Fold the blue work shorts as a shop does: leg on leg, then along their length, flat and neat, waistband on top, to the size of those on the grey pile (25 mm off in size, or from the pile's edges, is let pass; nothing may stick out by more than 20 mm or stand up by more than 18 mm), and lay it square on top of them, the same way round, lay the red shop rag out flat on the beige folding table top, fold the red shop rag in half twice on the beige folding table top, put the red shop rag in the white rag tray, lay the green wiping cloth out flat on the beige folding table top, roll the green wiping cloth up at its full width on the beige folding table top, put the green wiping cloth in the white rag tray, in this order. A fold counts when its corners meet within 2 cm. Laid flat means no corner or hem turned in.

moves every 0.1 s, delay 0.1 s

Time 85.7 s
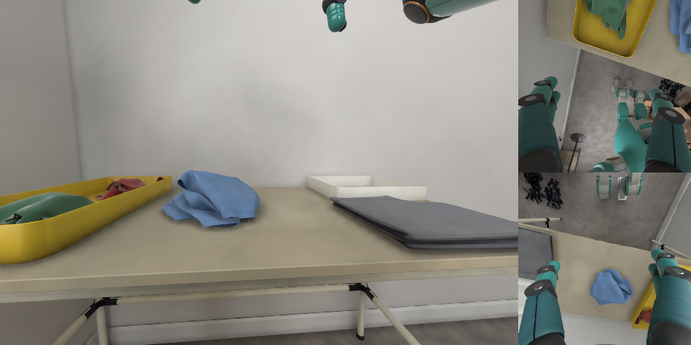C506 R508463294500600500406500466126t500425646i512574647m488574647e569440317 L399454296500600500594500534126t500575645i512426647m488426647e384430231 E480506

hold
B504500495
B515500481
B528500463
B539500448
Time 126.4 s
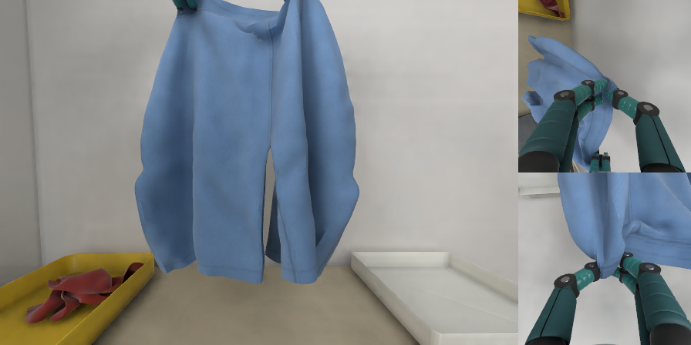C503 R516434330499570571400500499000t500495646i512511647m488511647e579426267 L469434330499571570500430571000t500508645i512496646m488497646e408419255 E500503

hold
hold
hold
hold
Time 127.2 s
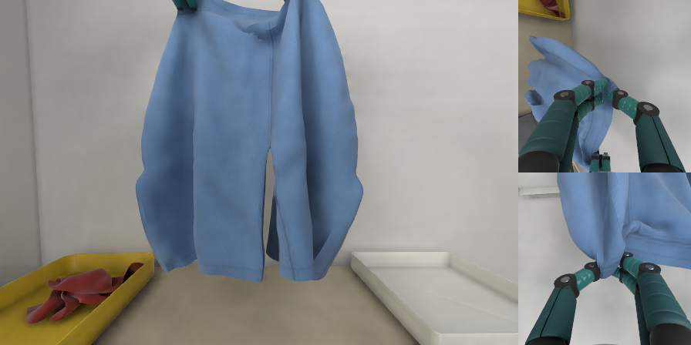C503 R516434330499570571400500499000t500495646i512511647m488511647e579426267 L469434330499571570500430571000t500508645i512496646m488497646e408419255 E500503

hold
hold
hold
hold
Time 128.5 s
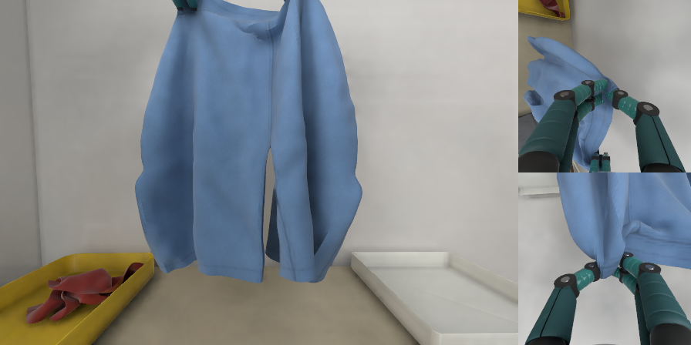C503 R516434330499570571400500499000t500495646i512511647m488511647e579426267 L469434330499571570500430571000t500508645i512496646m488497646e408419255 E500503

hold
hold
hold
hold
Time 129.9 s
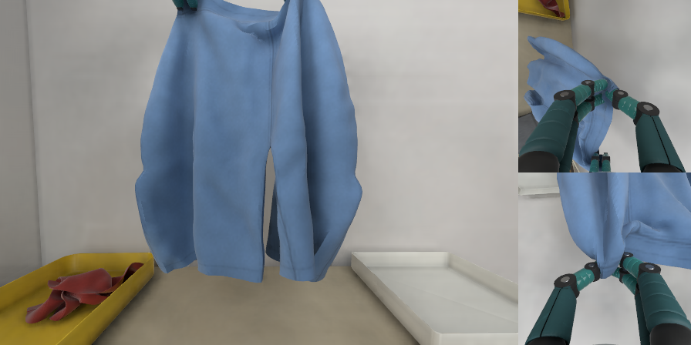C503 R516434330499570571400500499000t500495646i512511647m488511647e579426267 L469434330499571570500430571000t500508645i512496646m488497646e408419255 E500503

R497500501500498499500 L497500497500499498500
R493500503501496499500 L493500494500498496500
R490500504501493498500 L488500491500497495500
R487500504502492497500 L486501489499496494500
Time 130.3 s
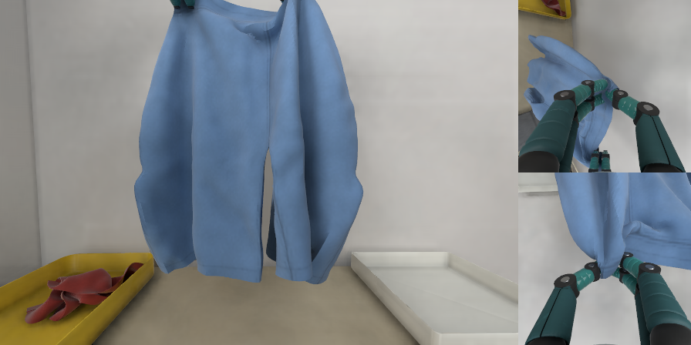C503 R514434331498570572400501496000t500495646i512511647m488511647e578427268 L467434329500571570497430571000t500508645i512496646m488497646e406419254 E500503

R485500505502491497500 L485500487499495493500e483501487
R484500506502490497500 L484500486500495493500
R484500505502489497500 L483500486500495493500
R484503506502489496500 L483503487499495492500
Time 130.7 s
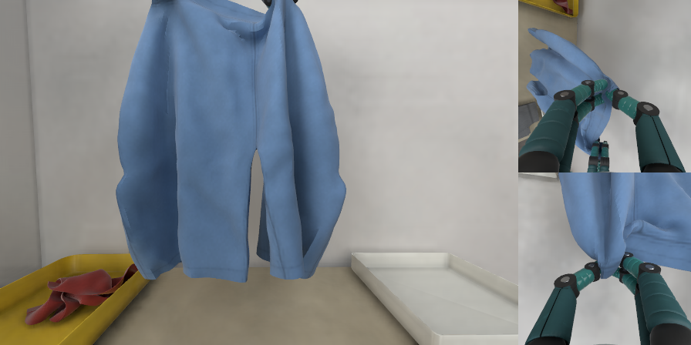C503 R508434333491568573402506483000t500496646i512511647m488511647e576428268 L461434323503571570485431570000t500508645i512496646m488497646e398421248 E500503

R483501505503490496500 L484501487499495492500
R482500504502490496500 L485500487499495493500
R482500503502489497500 L486500487499495493500
R482500503502489497500 L487500487499495492500
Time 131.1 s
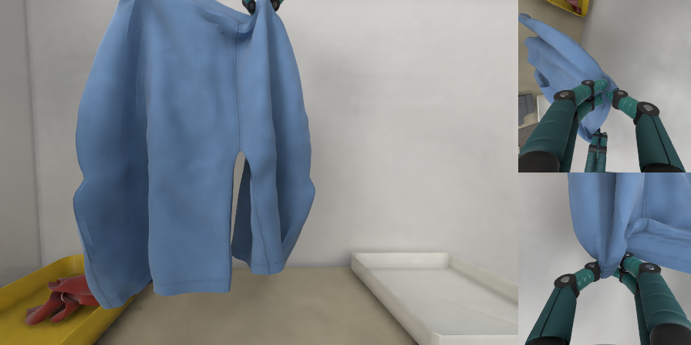C503 R500435336483566573406512467000t500496646i512511647m488511647e572429271 L454436318506571570472434570000t500508645i512496646m488497646e391424244 E500503

R482500503503490496500 L487501486499495492500
R481501502503490496500 L487501485499495492500
R480501502502490496500t500528481 L488501485500495493500
R480501502502490497500 L490501485500495493500
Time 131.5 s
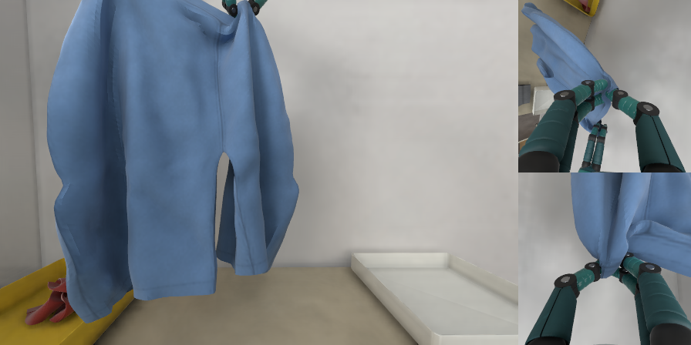C503 R491436337475565572413519453000t500496646i512512647m488511647e568431273 L448436312509571569458439568000t500508645i512496646m488496646e384427238 E500503

R480501501502489497500 L491501486499495492500
R480502501503489496500 L491501487499495492500
R480503501504490496500 L491501486498495493500
R479503500504491496500e491500502 L491502486496496492500
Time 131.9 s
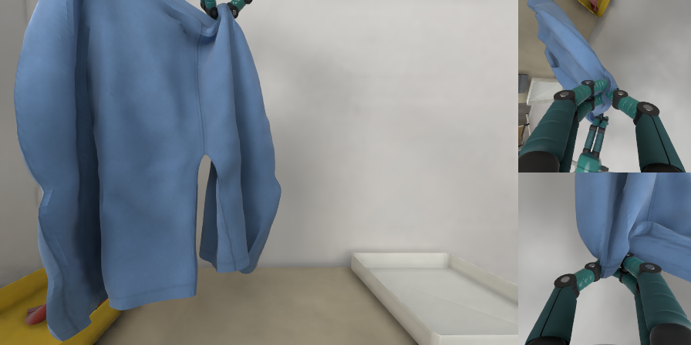C503 R482436337467564569423525441000t500496645i512512647m488511647e563432274 L444437306512571570446445564000t500508645i512496646m488496646e379431233 E500503

R479502500504491496500 L492503486495496492500e493506490
R479503500504490496500 L493504486495495492500
R478500497505490497500 L494500485496495492500
R477504498505490496500 L493504487495495492500
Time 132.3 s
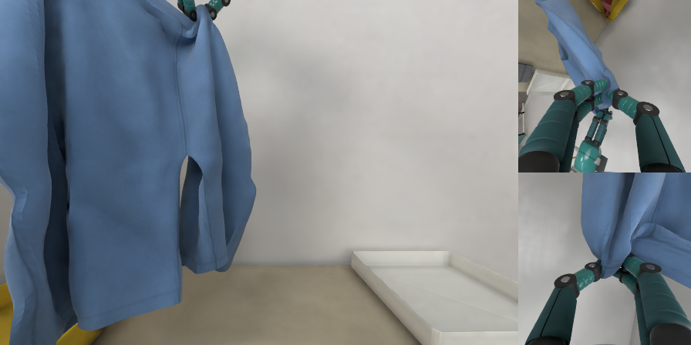C503 R472436337461562568434533432000t500496645i512512647m488511647e558431276 L441437300516573566436456563000t500508645i512496646m488496646e376432229 E500503

R476505499505490496500 L493504488495495492500
R476505499505491496500 L494503487495495492500
R477505499504491496500 L495504487495495493500
R477504498504490496500 L494504487495495493500
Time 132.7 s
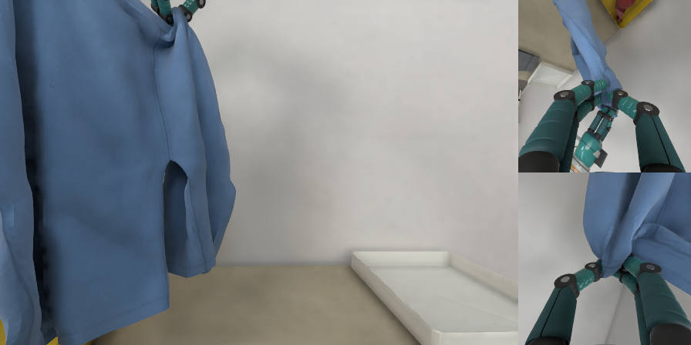C503 R461439337455560566447541426000t500496645i512512647m488511647e552433277 L438439294520576562426470561000t500508645i512496646m488496646e373435225 E500503

R475505498505490497500 L494505486495496492500
R474506498505491497500 L495505486496496492500
R474506498505491496500 L496505487495495492500
R475506497505490496500 L497505487495495492500
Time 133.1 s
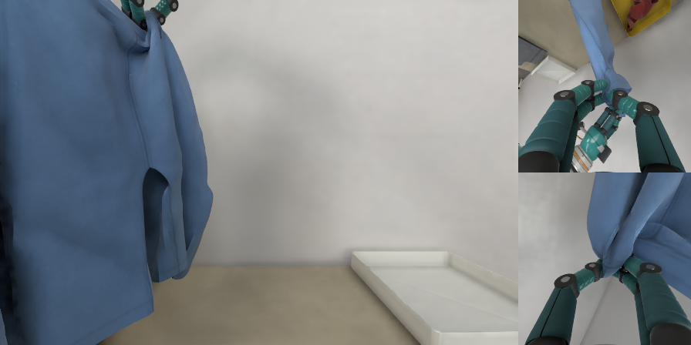C503 R449441335448558562460548422000t500497645i512512647m488511647e545436277 L436441289524578558420483557000t500508645i512496646m488497646e370439222 E500503

R477505497505491497500e485502497 L498505487496496493500
R479505498504492497500 L499504488496496493500
R483503498504494497500 L499503490497497494500
R487505500503496498500 L499504492497498496500
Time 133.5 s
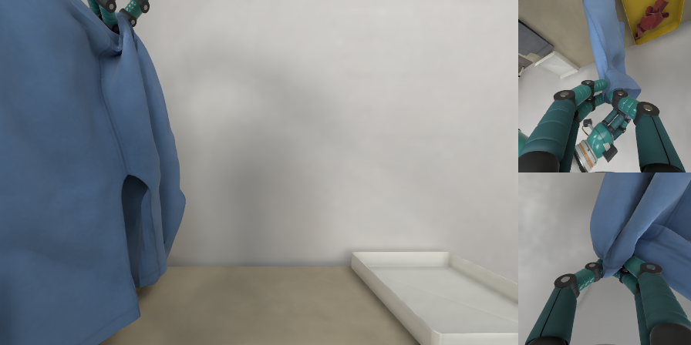C503 R439443333442558558474555420000t500497645i512513647m488511647e537437276 L435444283529578555414496551000t500508645i512496646m488497646e367442218 E500503

R494502502502498499500 L499501495
hold
R502500504
hold
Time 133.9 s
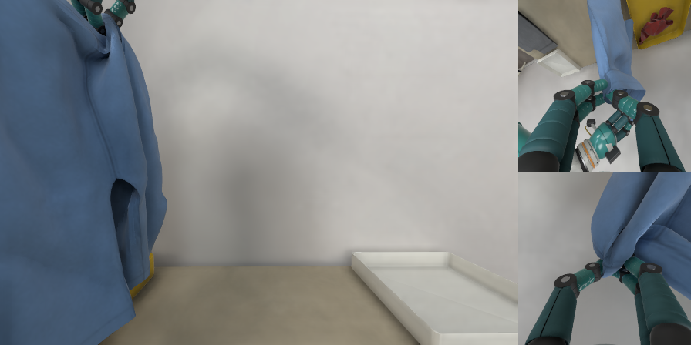C503 R435444332441558557479557420000t500497645i512513647m488511647e534438276 L434445282531579553413501550000t500508645i512496646m488498646e367444217 E500503

hold
hold
hold
hold
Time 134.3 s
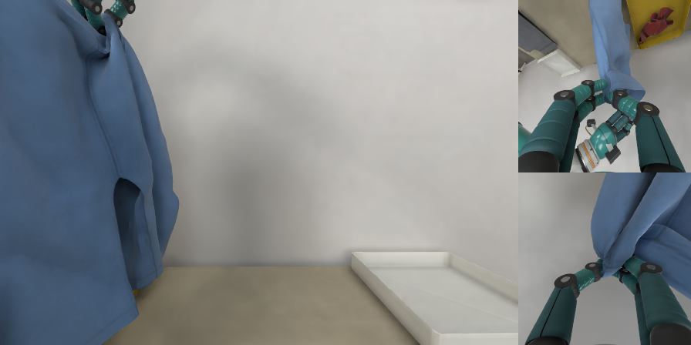C503 R435444332441558556479557420000t500497645i512513647m488511647e534438276 L434445282531579553413501550000t500508645i512496646m488498646e367444217 E500503

hold
hold
hold
hold
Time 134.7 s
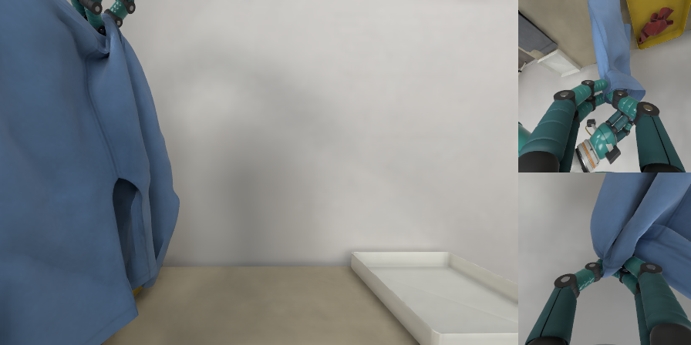C503 R435444332441558557479557420000t500497645i512513647m488511647e534438276 L434445282531579553413501550000t500508645i512496646m488498646e367444217 E500503

hold
hold
hold
R503507502 L502505497
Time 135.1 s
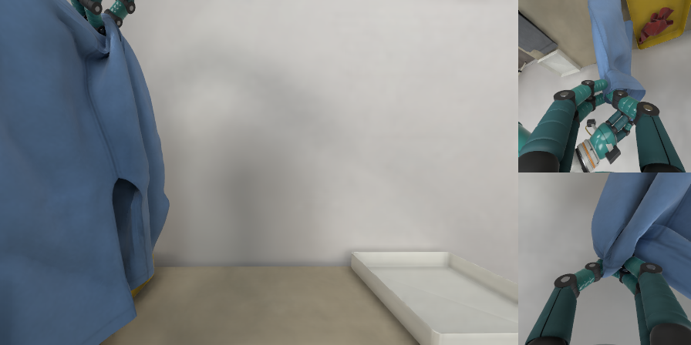C503 R435444332441558556479557420000t500497645i512513647m488511647e534438276 L434445282531579553413501550000t500508645i512496646m488498646e367444217 E500503

R505515500501501499500 L504512497
R508522499501501498500 L507518498499500501500
R511526498502501497500 L509522498
R514529497501501497500 L513524499499500501500
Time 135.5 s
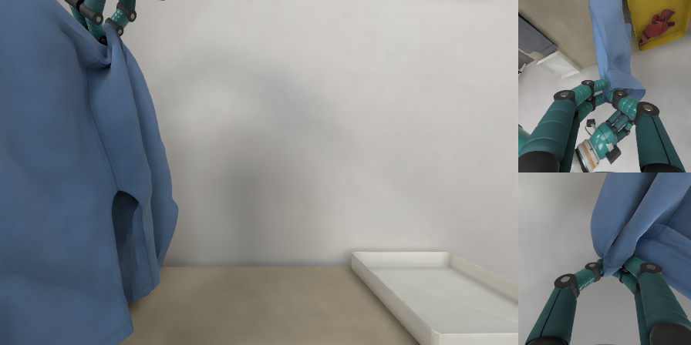C503 R436450331442558557479557421000t500497645i512513647m488511647e538440278 L436450282530580552413501550000t500508645i512496646m488498646e366445216 E500503

R517528496500501497500 L516525499499500501500
R520525498500501496500e521504506 L519523499498500501500
R522522501499501495500 L522521499497501501500
R526520501497501495500 L526519500497501501500
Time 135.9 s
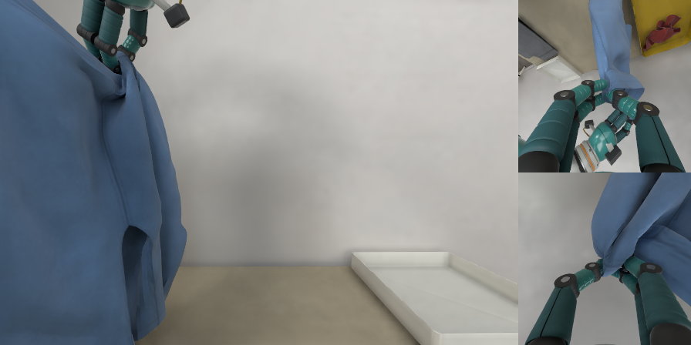C503 R443462329445560558481559421000t500497645i512513647m488511647e546443281 L442461281529581551413501549000t500508645i512496646m488497646e366445218 E500503

R529517501497501495500 L528517500497501501500e511483516
R530517501497501494500 L529516500497501500500
R529517501497501494500 L528517499497501500500
R528520501496502494500 L527520499496500501500
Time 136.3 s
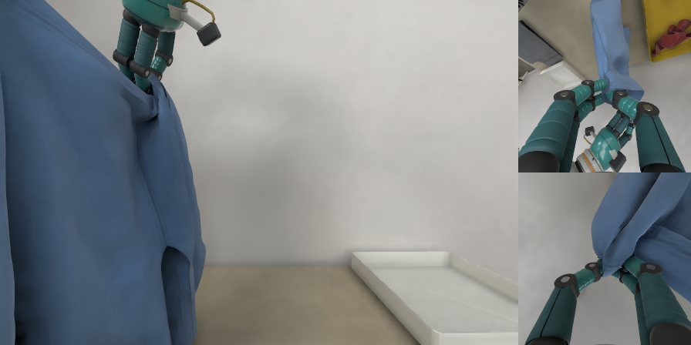C503 R454469329451566556485557419000t500497645i512513647m488511647e555445282 L454469281529584546413502550000t500508645i512496646m488497646e371438225 E500503

R527521501496501495500 L528521500495500502500
R526521501496501495500 L527522500495501501500
R526521501496501495500 L527523500496501501500
R524521501496500495500e517504500 L525522501496501501500
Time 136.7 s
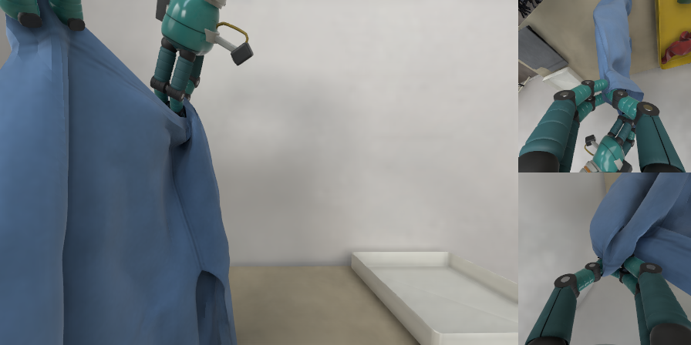C503 R466479330457573553487553416000t500497645i512513647m488511647e563448284 L466478281527587540414504550000t500508645i512496645m488497646e379432236 E500503

R524522501496500495500 L524523501495501502500
R524523501496501495500 L524523501495500502500e525490525
R523522501497501495500 L524522501496500501500
R523522500497500495500 L524522501496501501500
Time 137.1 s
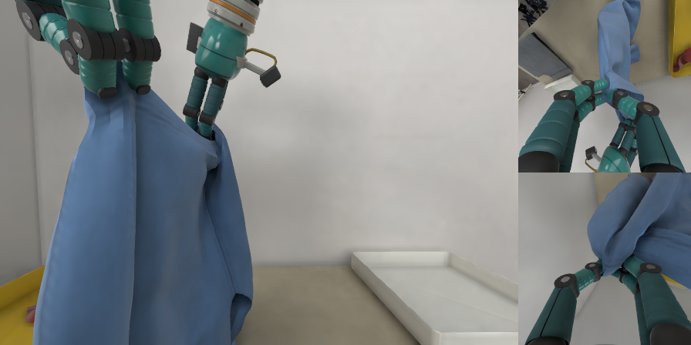C503 R477489330462579549490549413000t500497645i512512647m488511647e571451284 L477488281525591534414505550000t500508645i512496645m488497646e389428248 E500503

R524524501496500495500 L523523501496501501500
R523523501496501495500 L523522500496500501500
R523523500496501495500 L522523500495500501500e529498520
R522523499496500495500e513507499 L522523500496500501500
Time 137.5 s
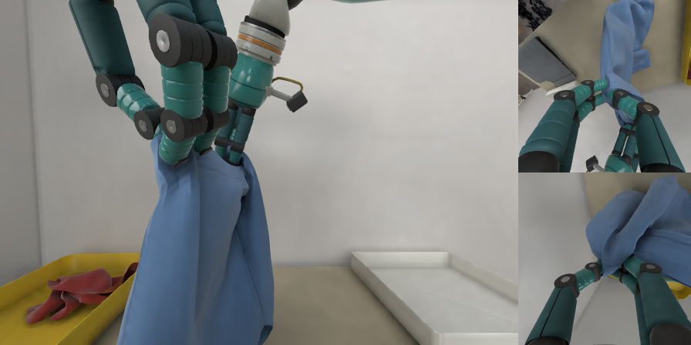C503 R487499330469584545493545411000t500497645i512512647m488511647e577455283 L487499282523593528414506550000t500508645i512496645m488497646e401427259 E500503

R523523500496500495500 L522523500496500502500
R522519500497500496500 L523521501496501502500
R524526500496501495500 L523525501495501501500
R524523501496501495500 L523524501496500501500
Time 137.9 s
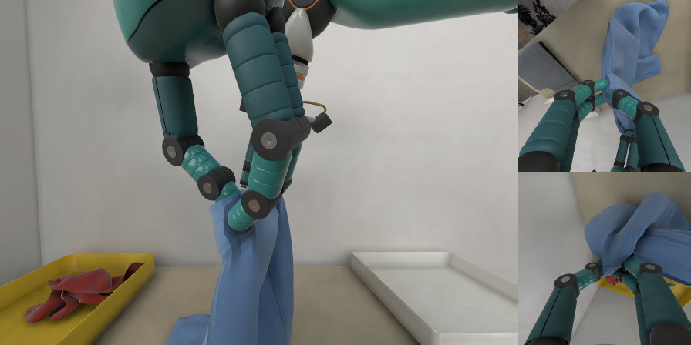C503 R498510330474588540495540409000t500497645i512512647m488511647e583458283 L497509282520596521414507550000t500508645i512496645m488497646e415427267 E500503

R524521501496500496500 L522522501497500501500
R523523501496500496500 L522522500
R523524501496500496500 L523523500499500500500
R522523501496500496500 L522523500498500501500
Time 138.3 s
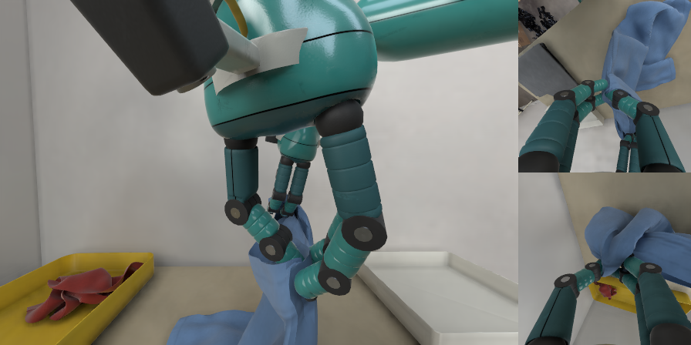C503 R508520330480592535497535406000t500497645i512512647m488511647e589463282 L507519282519597516414509550000t500508645i512496645m488497646e428432274 E500503

R522523501496500497500 L522523499
R523523501496501497500 L523523499498500500500
R523523501496501496500e509506497 L524523500
R522524500496500496500 L523524500499500500500
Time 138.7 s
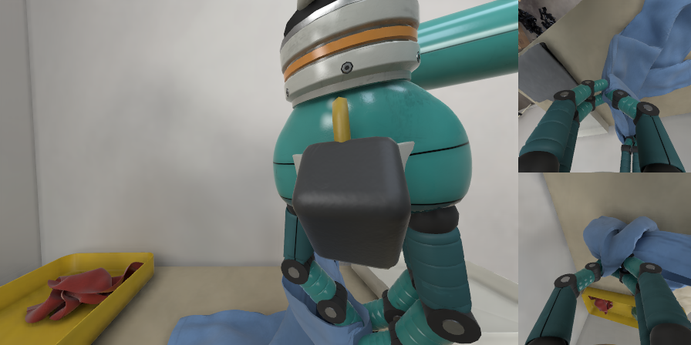C503 R519531331485595529498529404000t500497645i512512647m488511647e594467280 L518530282518598513414509550000t500508645i512496645m488497646e441438279 E500503

R522524500496500497500 L523524500498501501500
R521523500495500497500 L523523501
R521523500495500497500 L523524501499500500500
R522523500496500496500 L522524501499500500500
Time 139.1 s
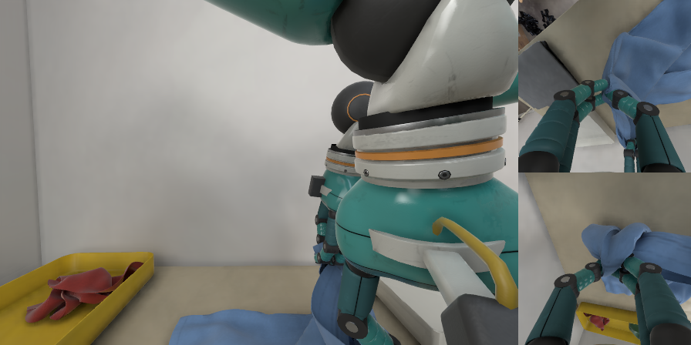C503 R528541331490597523499523403000t500497645i512512647m488511647e597471279 L528540282517598511414509550000t500508645i512496645m488497646e453446282 E500503

R522523501496500496500 L521524500498500500500
R522523501496500497500 L521524500
R522524501496500497500 L521525500499500501500
R521524501496500497500e502508499 L521526500499500501500
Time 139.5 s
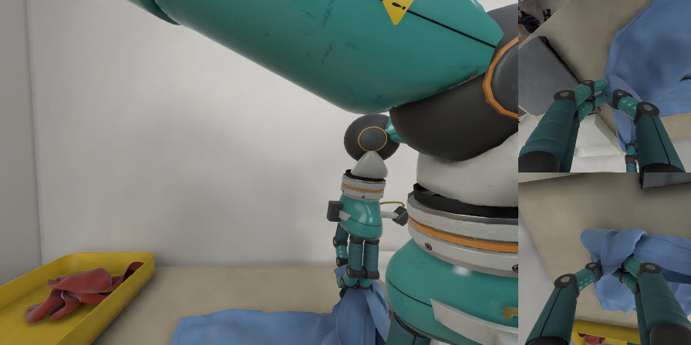C503 R538552331495599516500516401000t500497645i512512647m488511647e600476278 L538551282516598508414510550000t500508645i512496645m488497646e464456283 E500503

R519525502495500498500 L520526501499500501500
R519526502495500498500 L519525501
R518526502495500498500 L519525500499500500500
R518524501495500499500 L518524500499500501500
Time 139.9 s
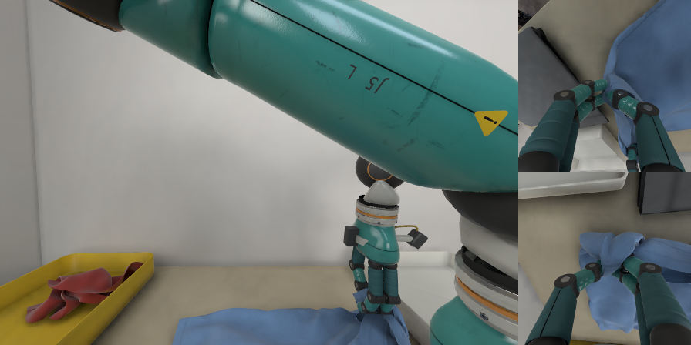C503 R547563331498600509500509400000t500497645i512512647m488511647e600481278 L546563282514599506414509550000t500508645i512496645m488498646e474468282 E500503

R517522500496500499500 L515523500
R513518500497500499500 L512519501500500500500
R508514500497500499500 L509513501
R504508500 L505507500500500500500
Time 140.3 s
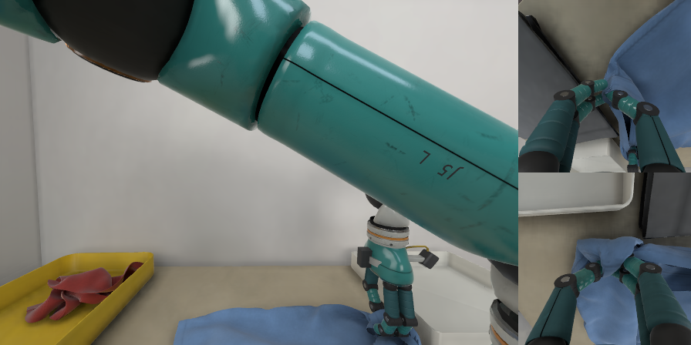C503 R554573331499600502500502400000t500497645i512512647m488511647e600487278 L553573282513599505414509550000t500508645i512496645m488498646e481478279 E500503

hold
hold
hold
E500502
E500518
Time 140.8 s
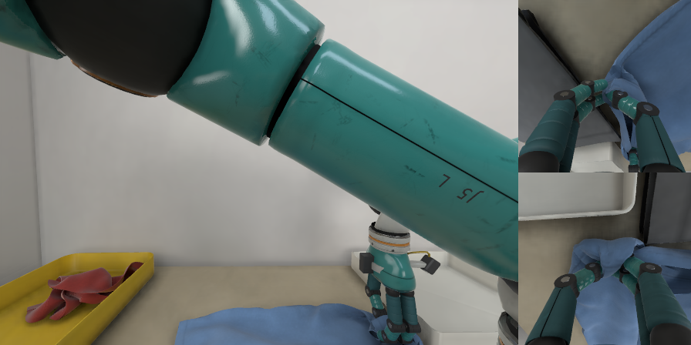C503 R555575331500600501500501400000t500497645i512512647m488511647e600488278 L555575282513599505414509550000t500508645i512496645m488498646e482480278 E500503

E500546
E500580
E500609
E500626
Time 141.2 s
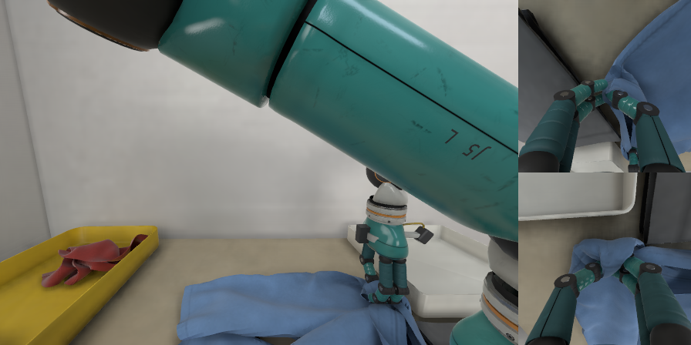C510 R557572335500600501501501400000t500497645i512512647m488511647e602486282 L556572286513599505413509549000t500508645i512496645m488498646e484477281 E500512

E500629
E500617
E500590
E500554
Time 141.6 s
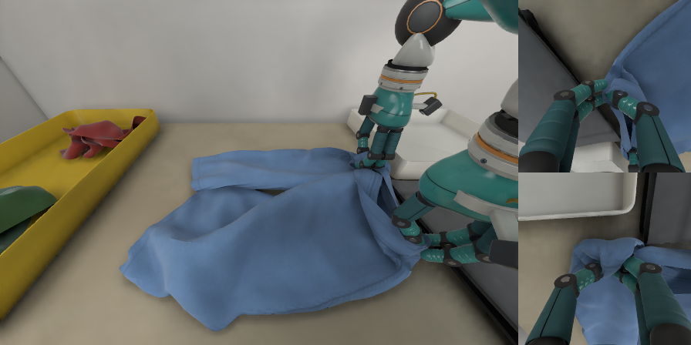C540 R556557330500600501501501400000t500497645i512512647m488511647e601471277 L555557281513599505413509549000t500508645i512496645m488498646e483462277 E500544

hold
hold
hold
hold
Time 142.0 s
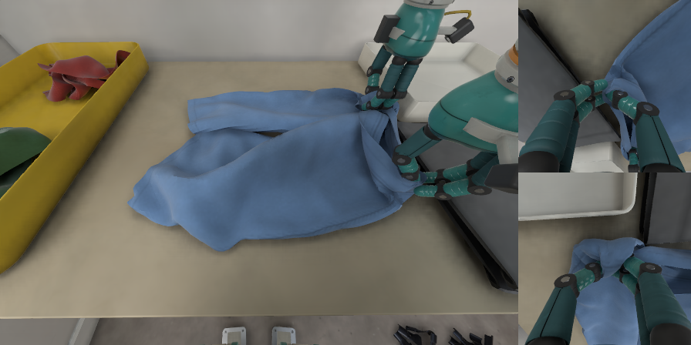C554 R560551335500600501500501400000t500497645i512512647m488511647e605464281 L559551286513599505414509550000t500508645i512496645m488498646e487456282 E500554

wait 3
Rt500526483m500475488
Rt500513491i500486493m500487493
Rt500486500i500508499m500509499
Rt500472501i500523499m500523499
Rt500465501i500527500m500527500
Rt500471501i500523500m500523500
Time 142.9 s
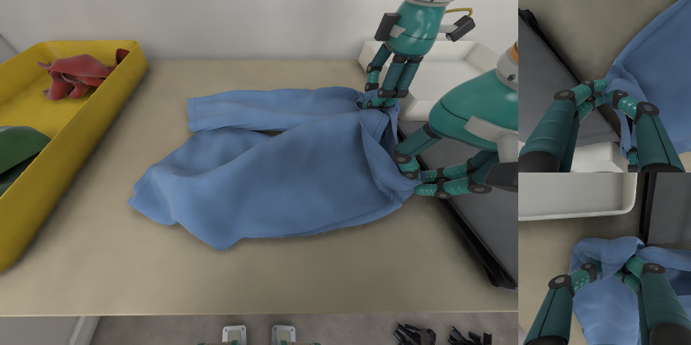C554 R560551335500600501500501400013t500487645i512518646m488517646e605464281 L559550286513599505414509550000t500508645i512496645m488498646e487456282 E500554

Rt500486500i500511500m500511500
Rm500504500
R500500500i500502500
Ri500502500
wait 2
R500495500
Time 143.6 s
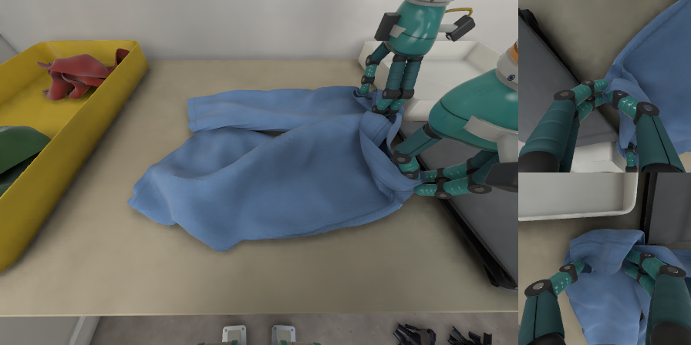C554 R560551335500600501500501400060t500461646i512538647m488538647e604464281 L559550286513599505414509550000t500508645i512496645m488498646e487456282 E500554

R499489500
R498482500
R498478500i500499500e501486500
R498475500499500500500
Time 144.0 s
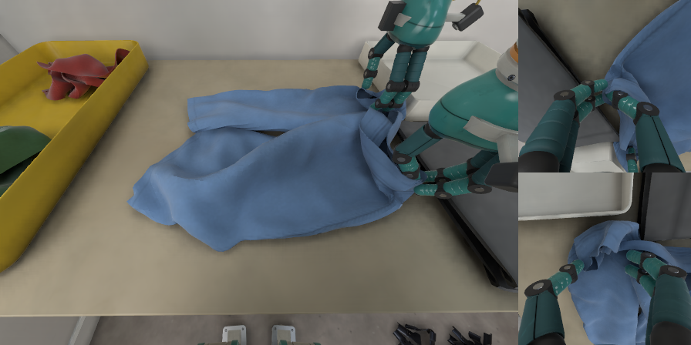C554 R560546335500600501500501400060t500461646i512539647m488538647e605461281 L559550286513599505414509550000t500508645i512496645m488498646e487456282 E500554

R498473500499501500500
R498473501499506500500
R499472503500511500500
R499473504500513500500
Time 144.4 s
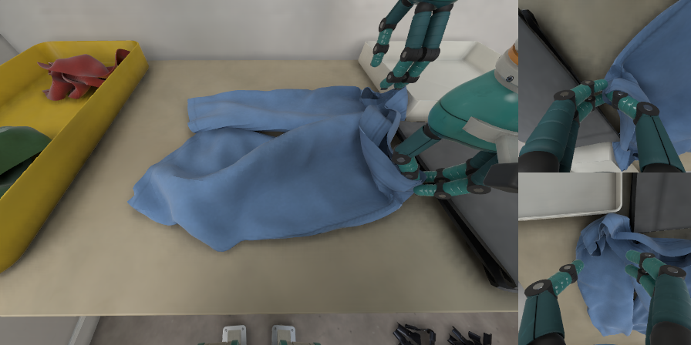C554 R559535335500600500496500400060t500461646i512538647m488538647e606455281 L559551286513599505414509550000t500508645i512496645m488498646e487456282 E500554

R498473506500513500500
R498474507500513500500e495485502
R498477506500512500500
R498482506500509500500
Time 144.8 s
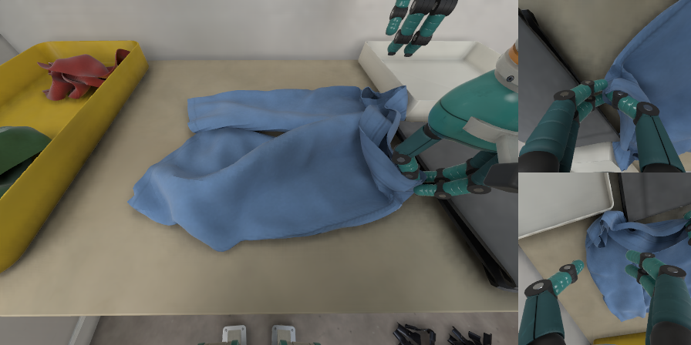C554 R558523337500600500476500403060t500461646i512538647m488538647e605449281 L559551286513599505414509550000t500508645i512496645m488498646e487456282 E500554

R499487505499507500500
hold
R500498500500501500500
hold
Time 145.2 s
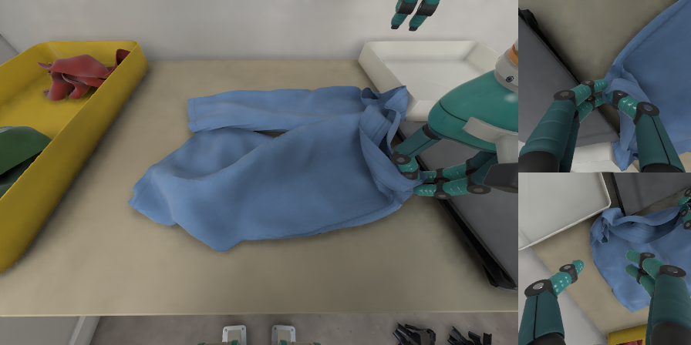C554 R558517339500600500466500406060t500461646i512538647m488538647e603447281 L559551286513599505414509550000t500508645i512496645m488498646e487456282 E500554

R500500500
R500501501t500504500i500496500m500496500
R500506501t500512500i500488500m500488500
R500512501500499500500t500512500i500488500m500488500
